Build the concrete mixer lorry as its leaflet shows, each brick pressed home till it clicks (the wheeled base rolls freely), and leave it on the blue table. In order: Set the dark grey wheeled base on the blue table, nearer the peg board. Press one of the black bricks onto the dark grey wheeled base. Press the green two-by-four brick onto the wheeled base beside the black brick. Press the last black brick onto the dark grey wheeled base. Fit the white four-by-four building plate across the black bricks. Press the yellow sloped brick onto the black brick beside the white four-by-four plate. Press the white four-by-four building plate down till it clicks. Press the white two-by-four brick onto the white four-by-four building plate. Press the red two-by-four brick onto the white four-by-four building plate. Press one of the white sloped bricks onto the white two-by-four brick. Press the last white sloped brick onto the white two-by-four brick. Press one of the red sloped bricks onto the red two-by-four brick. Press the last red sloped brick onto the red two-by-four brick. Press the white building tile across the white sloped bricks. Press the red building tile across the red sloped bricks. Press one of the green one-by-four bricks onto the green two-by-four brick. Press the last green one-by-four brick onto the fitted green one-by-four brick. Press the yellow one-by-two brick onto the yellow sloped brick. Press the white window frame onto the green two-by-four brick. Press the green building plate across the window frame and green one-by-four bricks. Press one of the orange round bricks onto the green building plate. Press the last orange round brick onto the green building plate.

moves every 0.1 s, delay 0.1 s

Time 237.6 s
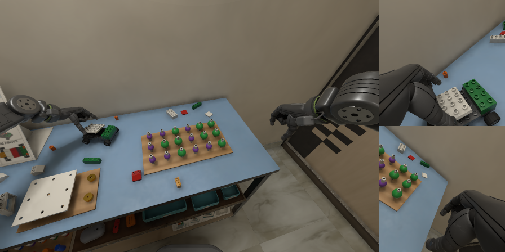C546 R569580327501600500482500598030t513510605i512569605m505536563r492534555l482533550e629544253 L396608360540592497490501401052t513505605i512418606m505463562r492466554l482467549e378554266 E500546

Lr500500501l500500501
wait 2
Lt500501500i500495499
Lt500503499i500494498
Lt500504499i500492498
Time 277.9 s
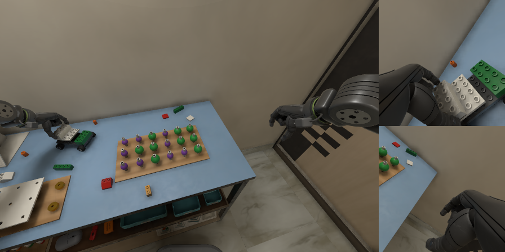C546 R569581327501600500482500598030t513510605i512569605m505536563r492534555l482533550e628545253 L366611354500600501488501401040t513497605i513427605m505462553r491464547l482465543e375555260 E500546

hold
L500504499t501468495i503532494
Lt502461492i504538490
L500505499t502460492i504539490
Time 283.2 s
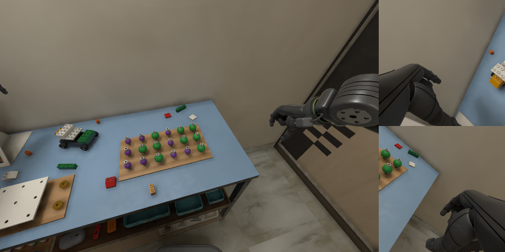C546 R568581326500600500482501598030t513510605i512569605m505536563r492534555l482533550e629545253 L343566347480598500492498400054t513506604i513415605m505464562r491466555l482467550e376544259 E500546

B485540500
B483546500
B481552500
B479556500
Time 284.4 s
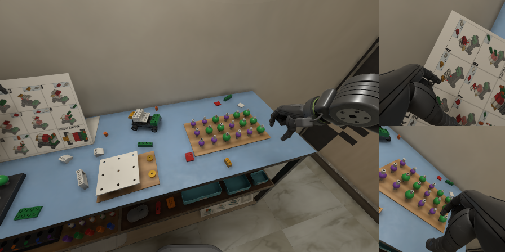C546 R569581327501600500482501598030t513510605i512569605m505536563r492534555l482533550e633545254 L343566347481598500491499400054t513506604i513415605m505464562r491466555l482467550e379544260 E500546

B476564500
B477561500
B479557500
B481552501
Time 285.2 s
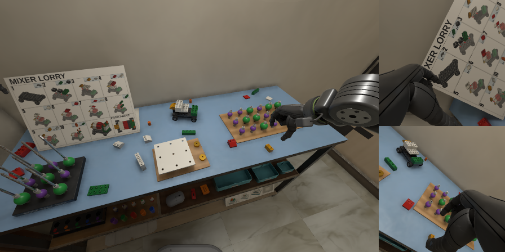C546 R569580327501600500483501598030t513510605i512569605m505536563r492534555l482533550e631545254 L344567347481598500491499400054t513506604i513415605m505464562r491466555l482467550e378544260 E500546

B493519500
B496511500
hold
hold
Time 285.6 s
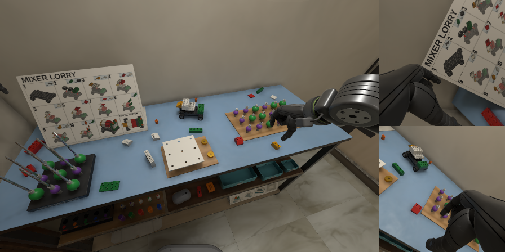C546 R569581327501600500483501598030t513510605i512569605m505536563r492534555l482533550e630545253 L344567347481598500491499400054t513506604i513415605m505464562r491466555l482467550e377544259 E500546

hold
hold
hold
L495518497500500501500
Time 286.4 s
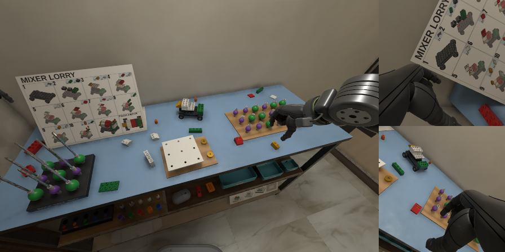C546 R569581327501600500482501598030t513510605i512569605m505536563r492534555l482533550e629545253 L341577346479598500492498400054t513506604i513415605m505464562r491466555l482467550e375547257 E500546

L485563492501499503500
L487563493
L490563494500500502500
L493561495500500502500
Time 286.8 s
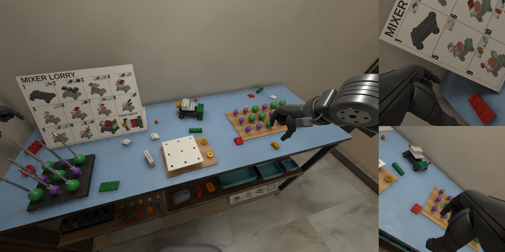C546 R569581327501600500482500598030t513510605i512569605m505536563r492534555l482533550e629545253 L336597344476597500492499400054t513506604i513415605m505464562r491466555l482467550e374552254 E500546

L496557496
L498549497
L500539498
L500525498
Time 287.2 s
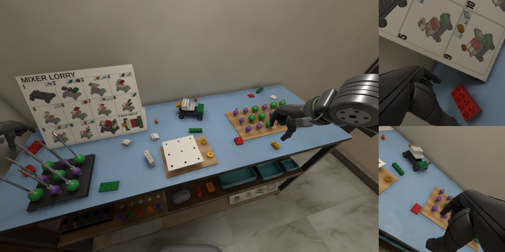C546 R569581327501600500482501598030t513510605i512569605m505536563r492534555l482533550e629545253 L334613343475597500492498400054t513506604i513415605m505464562r491466555l482467550e375556256 E500546

hold
hold
hold
hold
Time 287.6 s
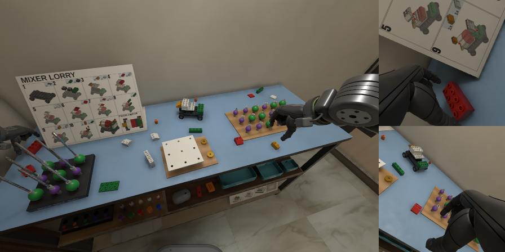C546 R569581327501600500482501598030t513510605i512569605m505536563r492534555l482533550e629545253 L334620343475597500492498400054t513506604i513415605m505464562r491466555l482467550e375557257 E500546

L501501500501500500500
L501503501502499501500
L501510501
L501516501
L501517500e502504508
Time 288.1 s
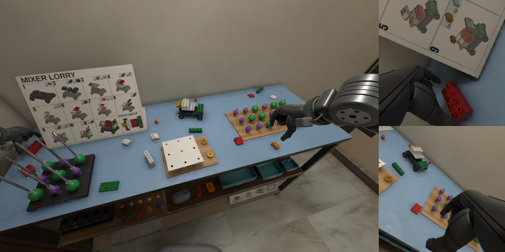C546 R569581327501600500482501598030t513510605i512569605m505536563r492534555l482533550e629545253 L334622344474597502493500400054t513506604i513415605m505464562r491466555l482467550e375558257 E500546

L501514500e502502508
L501508499
hold
hold
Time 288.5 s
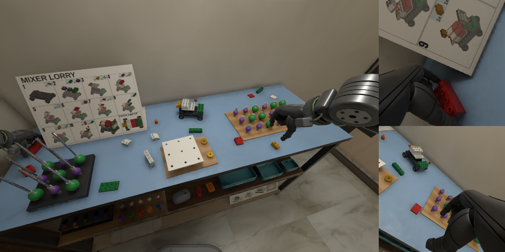C546 R569581327501600500482501598030t513510605i512569605m505536563r492534555l482533550e629545253 L334626344474597502493500400054t513506604i513415605m505464562r491466555l482467550e376559258 E500546

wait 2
Lt500495500i500506500
hold
Li500506500
Lt500496500i500505500
Lt500496500i500506500
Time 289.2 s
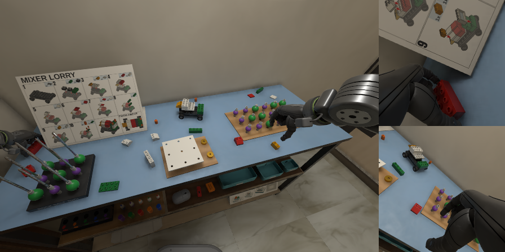C546 R569581327501600500482501598030t513510605i512569605m505536563r492534555l482533550e629545253 L334626344474597502493500400047t513501605i513421605m505464562r491466555l482467550e376559259 E500546

Lt500495500i500506500
Lt500496500i499506500
Lt500494500i500507500l501500499
Lt501486501i501514500m500500498r500500498l501500498
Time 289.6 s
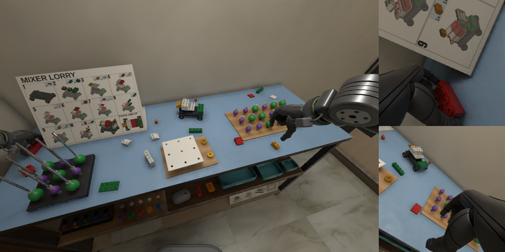C546 R569581327501600500482501598030t513510605i512569605m505536563r492534555l482533550e629545253 L334626344474597502493500400042t513499604i513426605m505464562r491466555l482467550e376559259 E500546

Lt501479500i502520499m500500497
Lr500500497l501500498
Lt500478499i501521498m500500497l501500498
Lm500500497r500500498
Lt501479499r500500498l500500498
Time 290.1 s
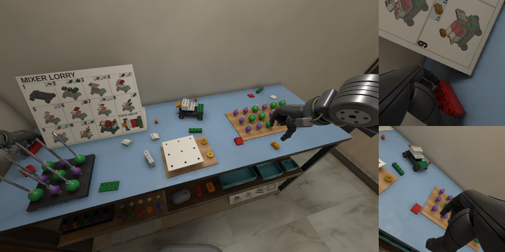C546 R569581327501600500482501598030t513510605i512569605m505536563r492534555l482533550e629545253 L334626344474597502493500400040t512498605i513427605m505464559r491466552l483467547e376559259 E500546

Lm500500497r500500498l500500498
hold
Lm500500498r500500498l500500498
L501497499m500500498r500499498
L500494499
L500481499
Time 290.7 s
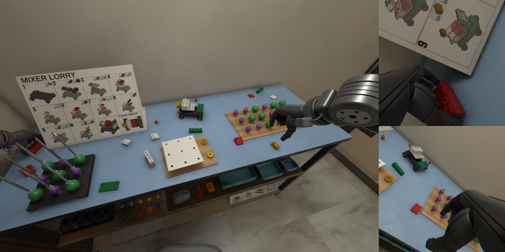C546 R569581327501600500482501598030t513510605i512569605m505536563r492534555l482533550e629545253 L334626344474597502493500400040t512498605i513427605m505464555r492466549l482467544e376559259 E500546

L500461499m500499499r500499498l500499499
L504442499
L508431499500498500500
L516428499500496500500
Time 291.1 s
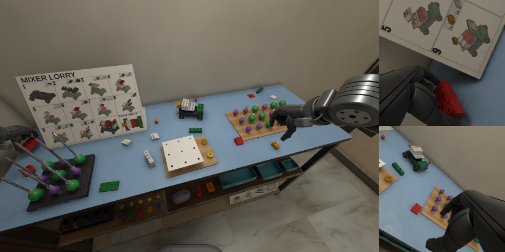C546 R569581327501600500482501598030t513510605i512569605m505536563r492534555l482533550e629545253 L334620344474597502493500400040t512498605i512427605m505463553r492465548l482466544e375556256 E500546

L525430500500492500500
L533435500500489500500
L539440500500487500500
L541444500500487500500
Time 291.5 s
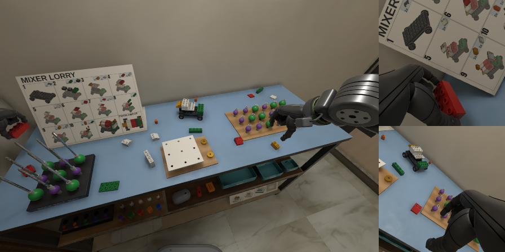C546 R569581327501600500482501598030t513510605i512569605m505536563r492534555l482533550e629545253 L339599344474597501498500400040t512498605i512427605m505463553r492465547l482466543e373552250 E500546

L542446500500487500500
L541448501500487500500
L541450501500487500500
L539454501499488500500
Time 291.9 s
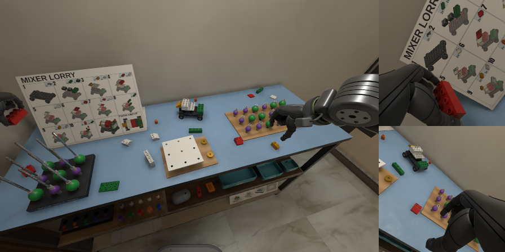C546 R569581327501600500482501598030t513510605i512569605m505536563r492534555l482533550e629545253 L353579344474597497513500401040t512498605i512427605m505463553r492465547l482466543e373550249 E500546

L535459500499490500500
L530465500499492500500e505484514
L525471500500493499500e505475509
L517479500500495500500e504476505
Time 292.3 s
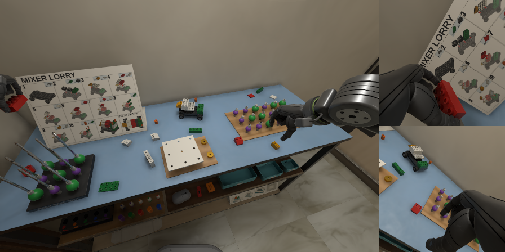C546 R569581327501600500482501598030t513510605i512569605m505536563r492534555l482533550e629545253 L364566345475596494525500403040t512498605i512427605m505463553r492465547l482466543e374547254 E500546

hold
hold
hold
Lt500479499r500499500l500499500
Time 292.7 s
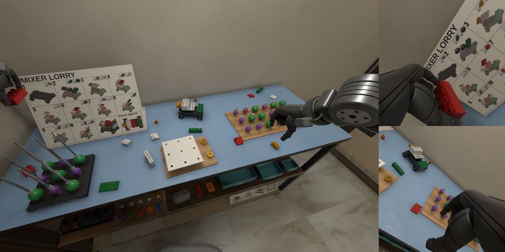C546 R569581327501600500482501598030t513510605i512569605m505536563r492534555l482533550e629545253 L368561345475596493529500404040t512498605i512427605m505463553r492465547l482466543e375541255 E500546

hold
B500499498
B503493488
B507483471
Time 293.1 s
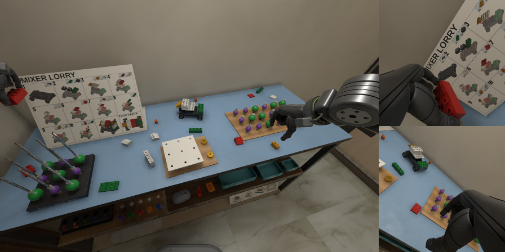C546 R569581327501600500482501598030t513510605i512569605m505536563r492534555l482533550e629545253 L368561345475597492529500404040t512498605i512427605m505463553r492464547l481465543e375541255 E500546

B510472454
B512464442
B513461437
B512464441
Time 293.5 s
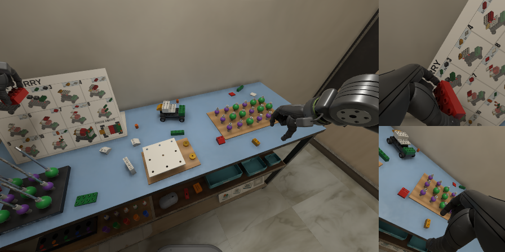C546 R570581327501600499483501598030t513510605i512569605m505536563r492534555l482533550e630545253 L369561345475597492529500404040t512497605i512427605m505463553r492464547l481465543e376541255 E500546

B510471452
B507481468
B504491484
B505492485
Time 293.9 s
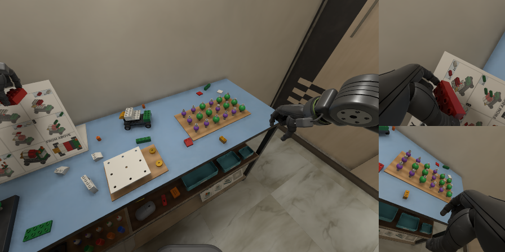C546 R568581326500600500482500598030t513510605i512569605m505536563r492534555l482533550e627545252 L368561345474596492529500404040t512497605i512427605m505463553r492464547l481465543e373541254 E500546

B511485471
B518475453
B522468441
B523466438
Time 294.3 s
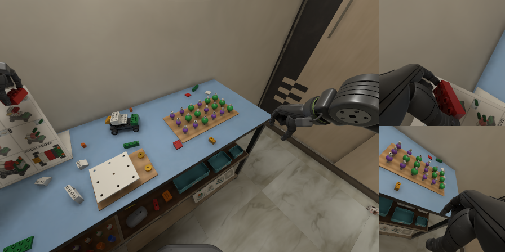C545 R570580327502600500483500598030t513510605i512569605m505536563r492534555l482533550e631545254 L369562345476597493529500404040t512497605i512427605m505463553r492464547l481465543e377541256 E500546

B521469442
B516476455
B510486472
hold
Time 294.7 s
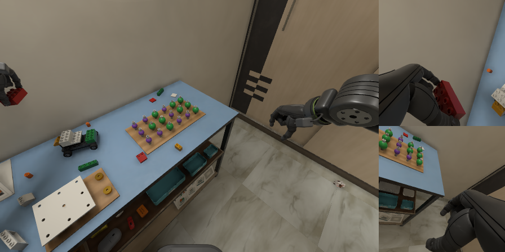C546 R568581326500600499482501598030t513510605i512569605m505536563r492534555l482533550e627545252 L368561344474596492529500404040t512497605i512427605m505463553r492464547l481465543e373541253 E500546

hold
hold
hold
hold
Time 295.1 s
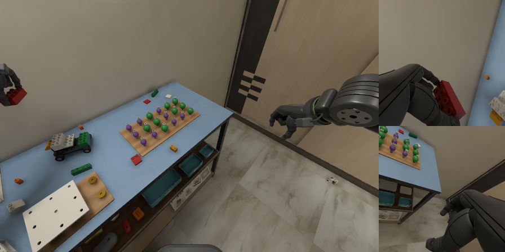C546 R569580327501600500482500598030t513510605i512569605m505536563r492534555l482533550e629545253 L368561345475597492529500404040t512497605i512427605m505463553r492464547l481465543e375541255 E500546

hold
hold
hold
hold
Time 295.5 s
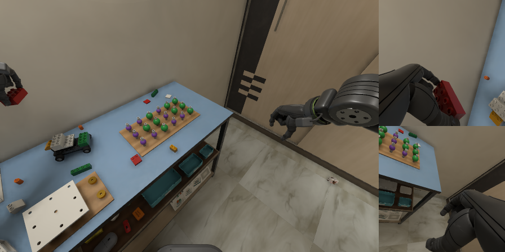C546 R569581327501600500482501598030t513510605i512569605m505536563r492534555l482533550e629545253 L368561345475596492529500404040t512497605i512427605m505463553r492464547l481465543e375541255 E500546

hold
hold
L506519499500498500500
L511540499500497500500
L515558500500496500500
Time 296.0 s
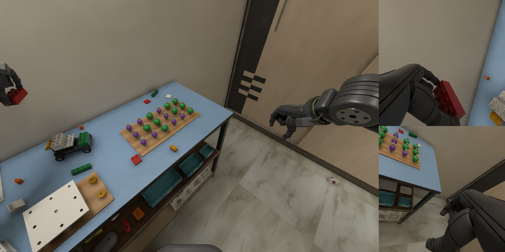C546 R569581327501600500482501598030t513510605i512569605m505536563r492534555l482533550e629545253 L369562345475596492529500404040t512497605i512427605m505463553r492464547l481465543e375541255 E500546

L517565500500495500500
L517567499500495500500
L518566499500495500500
L517564499501495500500
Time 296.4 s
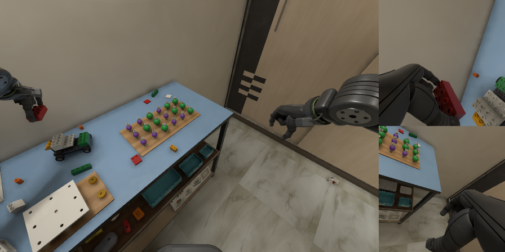C546 R569581327501600500482501598030t513510605i512569605m505536563r492534555l482533550e629545253 L373581345475596491534500406040t512497605i512427605m505463553r492464547l481465543e374546254 E500546

L517561500501496499500
L514553499501496499500e503505510
L512542499e503502511
L508527499500498500500
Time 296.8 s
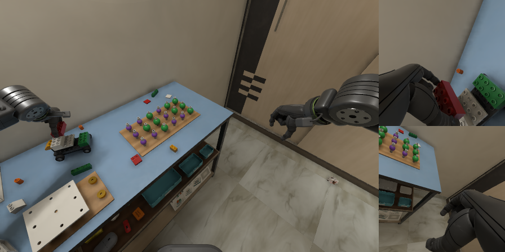C546 R569581327501600500482501598030t513510605i512569605m505536563r492534555l482533550e629545253 L378600345476596490539500408040t512497605i512427605m505463553r492464547l481465543e375548256 E500546

hold
hold
Lt502479499
hold
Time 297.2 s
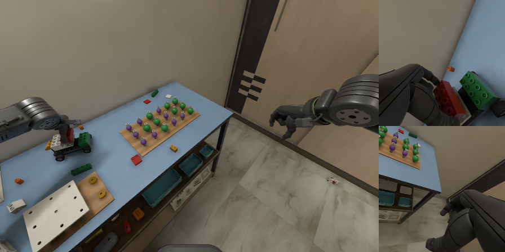C546 R569581327501600500482501598030t513510605i512569605m505536563r492534555l482533550e629545253 L380607345476596489541500409040t512497605i512427605m505463553r492464547l481465543e375549258 E500546

hold
L497502499500499499500
L495505498
L494507498
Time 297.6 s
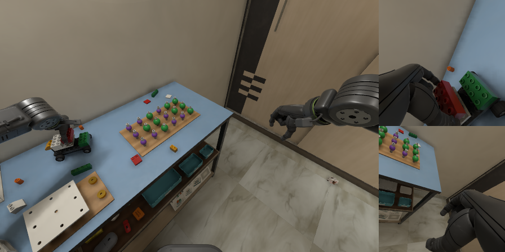C546 R569581327501600500482501598030t513510605i512569605m505536563r492534555l482533550e629545253 L380608345476596489541500409040t512498605i512427605m505463553r492464547l481465543e375549258 E500546

L494507497500499499500
hold
L497503498
L498502498
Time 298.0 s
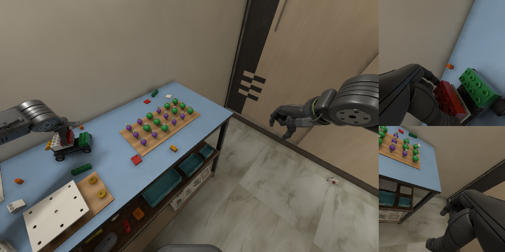C546 R569581327501600500482501598030t513510605i512569605m505536563r492534555l482533550e629545253 L378610345477597489542499409040t512498605i512427605m505463553r492464547l481465543e375549258 E500546

hold
L500502499
L500502499
L501504499
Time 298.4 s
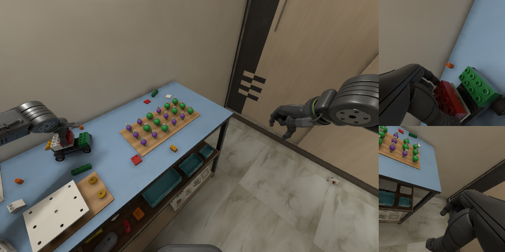C546 R569581327501600500482501598030t513510605i512569605m505536563r492534555l482533550e629545253 L378611345477597489542499409040t512498605i512427605m505463553r492464547l481465543e375550258 E500546

L501505499
hold
hold
hold
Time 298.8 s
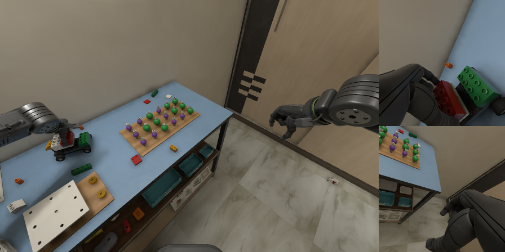C546 R569581327501600500482500598030t513510605i512569605m505536563r492534555l482533550e629545253 L378612345477597489542500409040t511497605i512427605m505463553r492464547l481465543e375550258 E500546

hold
Lt503475498i503525497
L500504499t504463493i504537491
L500505499t504461492i504538490
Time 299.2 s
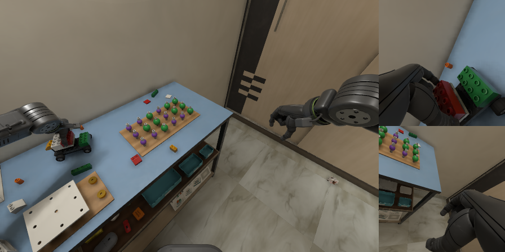C546 R569581327501600500482500598030t513510605i512569605m505536563r492534555l482533550e628545253 L378612345477597489542500409040t511497605i513427605m505463553r492464547l481465543e375550258 E500546

L499507499
L499508499i505538490
L499509498
L499511498
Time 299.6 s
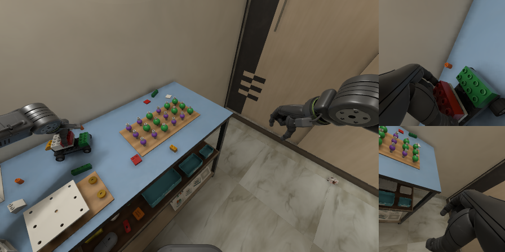C546 R569581327501600500482500598030t513510605i512569605m505536563r492534555l482533550e628545254 L378612345477597489542500409039t510497604i510427605m505463553r492464547l481465543e375550259 E500546

L499513498
L499514498
L498514498
L498513498
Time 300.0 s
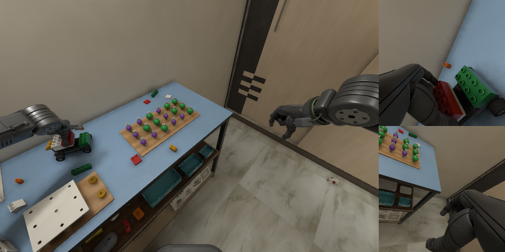C546 R569581327500600500482500598030t513510605i512569605m505536563r492534555l482533550e628545254 L378613346477597490542500409039t509497604i510427605m505463553r492464547l481465543e375550260 E500546

hold
hold
hold
hold
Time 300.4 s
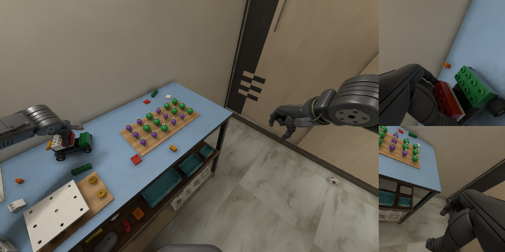C545 R569581327500600500482500598030t513510605i512569605m505536563r492534555l482533550e628545254 L378613346477597490542500409039t509497604i510427605m505463553r492464547l481465543e374550260 E500546

hold
Lt506463494i506536492
L496511497t503482500i503518499
L495510497t500501500i500500501
L495510497i499499500
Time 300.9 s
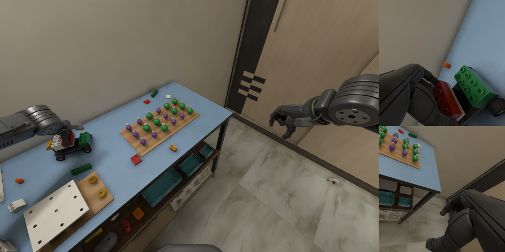C545 R569581327500600500482500598030t513510605i512569605m505536563r492534555l482533550e628545254 L378614346477597490542500409040t509497604i511427605m505463553r492464547l481465543e375550260 E500546

Lt500502500i499499500
Lt500501500i499498499
L499501498t500502500i500497500
L499493499t502507500i501490500m500501504r500501503l500500502
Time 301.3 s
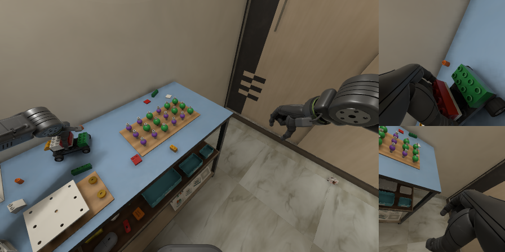C546 R569581327501600500482500598030t513510605i512569605m505536563r492534555l482533550e628545254 L377615345477597489542500409044t509500604i510425605m505463553r492464547l481465543e375551259 E500546

L499482498t503506500i502492500m500501505l500500503
L498465493500498499500t503503500m500500509r500503504l500501503
L496452484500495498500t502500500m500500506r500501505l501502504
L491453467502491496500i501500500
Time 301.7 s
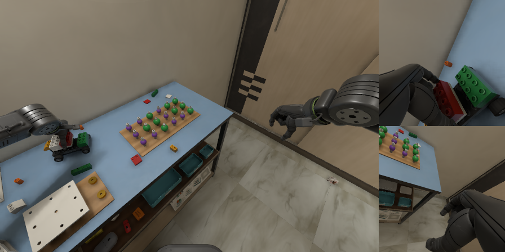C546 R569581327501600500482501598030t513510605i512569605m505536563r492534555l482533550e629545253 L377611344478597489542499409053t511506604i512416605m505464558r492465550l481465546e375550257 E500546

L486463452502488495500t501500500
L483477439503486494500m500500501r500500502l500500501
L481487433503486494500l500500502e497523435
L481494431503485494500
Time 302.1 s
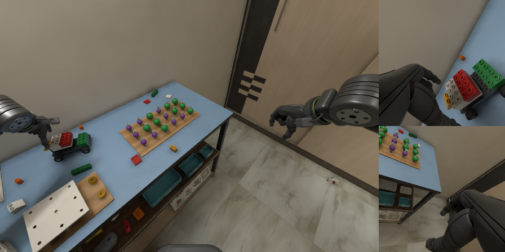C546 R569581327501600500482501598030t513510605i512569605m505536563r492534555l482533550e629545253 L374599332483598489552500414053t512505604i512416605m505464562r492466554l482467549e372552244 E500546

L481498430503485495500e506520430
L481501429503485495500e511509429
L481504429504485495500e516496429
L481512431504485495500e520485432
